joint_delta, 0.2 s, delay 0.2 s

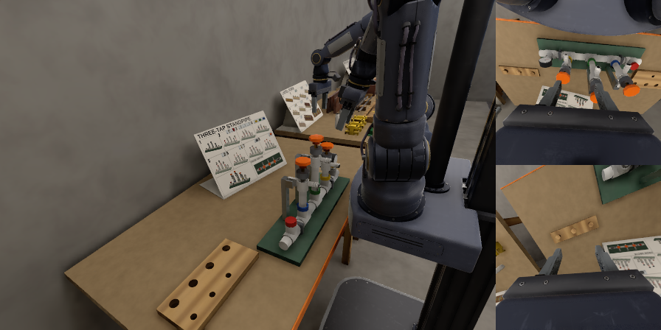R joints -7 19 -27 95 -12 62 3, 442 -359 282, 0 0 -100, 27 96 0, 64. L joints -74 12 -7 121 -24 61 78, 237 -18 339, 27 0 -96, 0 100 0, 64. Torso joints 597. Base. Camera 19 824 628, 53 -72 -45, -83 -55 -9

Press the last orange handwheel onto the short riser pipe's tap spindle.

L497491503501503514501500 B500500500
